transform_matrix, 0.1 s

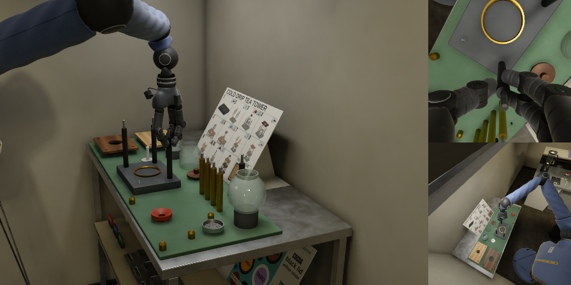R 711 -131 172, 0 0 -100, 76 65 0, 3, tips 0 -13 176, 15 12 177, -15 12 177. Base. Camera 482 -1605 643, 24 92 -31, 97 -25 1
matrix: -0.655 0.756 0.002 0.711 0.756 0.655 -0.004 -0.131 -0.004 -0.001 -1.000 0.172; gripper: 0.003; thumb: 0.000 -0.013 0.176; index: 0.015 0.012 0.177; middle: -0.015 0.012 0.177
base: 0.000 0.000 0.000

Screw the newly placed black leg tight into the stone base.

matrix: -0.349 0.937 -0.001 0.710 0.937 0.349 -0.003 -0.129 -0.003 -0.002 -1.000 0.173; gripper: 0.000; thumb: 0.000 0.001 0.170; index: 0.015 0.002 0.173; middle: -0.015 0.003 0.173
